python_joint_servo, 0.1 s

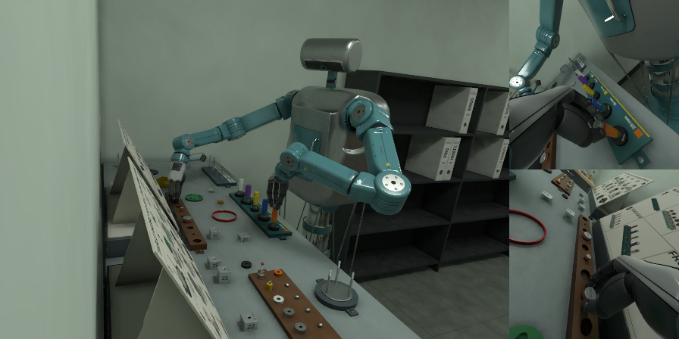R joints 61 22 -63 57 81 -53 -39, 584 -118 36, 0 0 -100, 50 87 0, 18, tips 15 29 124, 25 62 126, 6 62 125. L joints 26 54 -38 129 79 -73 -37, 304 159 103, 0 0 -100, 0 100 0, 9, tips 15 -32 124, 24 -56 125, 6 -56 125. Torso joints 400. Base. Camera 837 1117 514, -40 -88 -26, -91 39 10
right.servo_j([1.065, 0.389, -1.105, 1.001, 1.406, -0.925, -0.683])
right.gripper.move(0.018)
right.move_thumb(0.015, 0.029, 0.124)
right.move_index(0.025, 0.062, 0.126)
right.move_middle(0.006, 0.062, 0.125)
left.servo_j([0.459, 0.935, -0.661, 2.250, 1.382, -1.267, -0.639])
left.gripper.move(0.009)
left.move_thumb(0.015, -0.032, 0.124)
left.move_index(0.024, -0.056, 0.125)
left.move_middle(0.006, -0.056, 0.125)
torso.move(0.400)
base.move(0.000, 0.000, 0.000)

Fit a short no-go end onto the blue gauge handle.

right.servo_j([1.067, 0.388, -1.105, 0.999, 1.405, -0.927, -0.683])
right.gripper.move(0.003)
right.move_thumb(0.016, 0.041, 0.121)
right.move_index(0.023, 0.054, 0.124)
right.move_middle(0.006, 0.057, 0.123)
left.servo_j([0.452, 0.934, -0.666, 2.243, 1.376, -1.265, -0.645])
left.gripper.move(0.000)
left.move_thumb(0.016, -0.047, 0.119)
left.move_index(0.023, -0.049, 0.123)
left.move_middle(0.006, -0.049, 0.122)
